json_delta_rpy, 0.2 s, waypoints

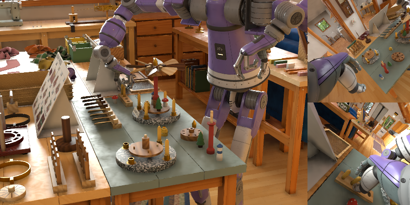R 128 -515 68, 0 0 -100, -86 50 0, 27, tips 15 26 125, 24 68 125, 6 68 125, -10 40 66. L 360 326 327, 0 0 -100, -70 71 0, 44, tips 15 -17 124, 23 -76 125, 6 -76 126, -10 -40 66. Base. Camera 1581 1000 701, -70 -63 -32, -67 75 -2

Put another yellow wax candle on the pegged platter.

{"right": {"position": {"x": 0.1, "y": 0.0, "z": -9.9}, "rotation": {"roll": -0.1, "pitch": -0.1, "yaw": 0.0}, "thumb": {"thumb_x": 0.0, "thumb_y": -0.4, "thumb_z": 0.0}, "index": {"index_x": 0.0, "index_y": -0.1, "index_z": 0.0}, "middle": {"middle_x": 0.0, "middle_y": 0.6, "middle_z": 0.0}, "ring": {"ring_x": 0.0, "ring_y": 0.4, "ring_z": -0.5}}, "left": {"position": {"x": 0.2, "y": 0.2, "z": -0.1}, "rotation": {"roll": -0.1, "pitch": -0.1, "yaw": 0.0}, "grip": 0.46, "thumb": {"thumb_x": 0.1, "thumb_y": 0.2, "thumb_z": 0.0}, "index": {"index_x": 0.0, "index_y": -0.1, "index_z": 0.0}, "ring": {"ring_x": 0.0, "ring_y": -0.1, "ring_z": -0.5}}}
